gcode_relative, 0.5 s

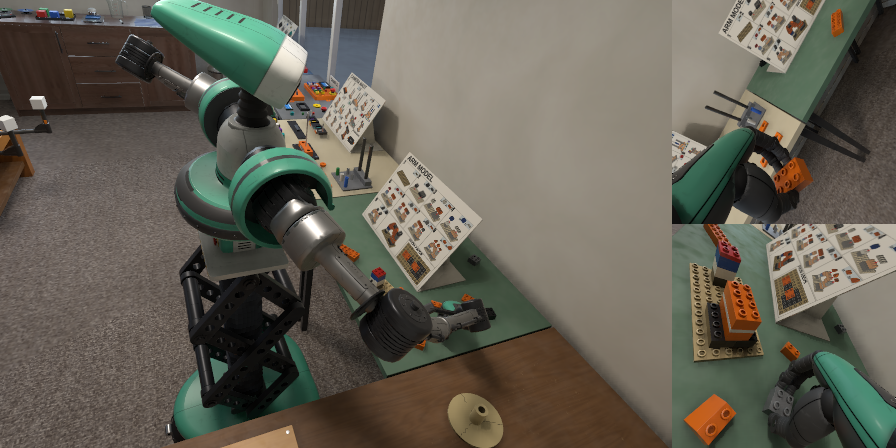R 468 -322 19, 0 0 -100, 53 85 0, 26, tips 15 25 124, 23 66 125, 6 66 125, -10 40 60, -21 39 54. L 142 489 133, 6 20 -98, -92 39 3, 26, tips 14 -25 124, 24 -66 125, 6 -66 125, -10 -43 56, -22 -42 51. Base. Camera -170 -791 884, 38 70 -60, 91 -39 11

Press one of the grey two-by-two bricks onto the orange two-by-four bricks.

T1 G91 G1 X-2.1 Y2.2 Z24.5 A0.0 B0.0 C1.7 S10.9
T1 M100 (ring) -0.1 0.9 -1.2
T1 M100 (little) -0.7 1.9 -3.0
T2 G91 G1 X0.0 Y0.0 Z0.0 A0.0 B0.0 C0.0 S10.7
